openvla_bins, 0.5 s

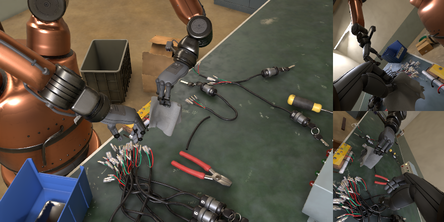R -95 58 805, 5 73 68, 96 -23 18, 20, tips 13 23 104, 17 55 105, 3 56 106, -11 56 102. L -12 -26 929, -16 87 46, 59 -29 76, 0, tips 13 -27 104, 15 -40 105, 4 -38 105, -10 -38 103. Camera 755, -5 -72 -69

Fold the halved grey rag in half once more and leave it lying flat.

128 128 128 128 128 128 64 128 128 128 128 128 128 128 128 128 128 128 128 119 138 119 74 102 159 0 128 128 128 128 128 128 128 128 128 128 128 128
